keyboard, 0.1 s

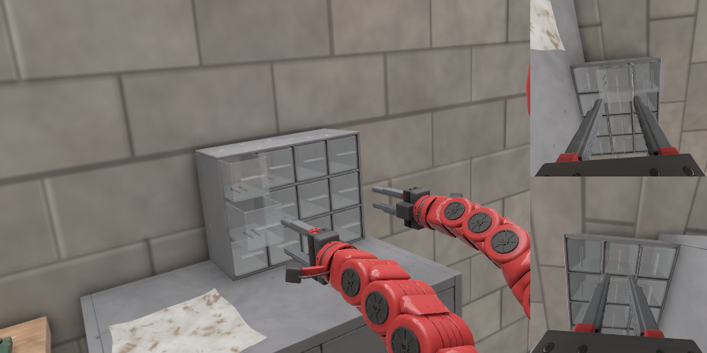R 240 287 949, -46 0 89, 0 100 0, 27. L 17 287 747, -45 0 89, 0 -100 0, 48. Camera 443, -2 21 98, 99 10 0

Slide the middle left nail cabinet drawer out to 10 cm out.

L> f1 w1
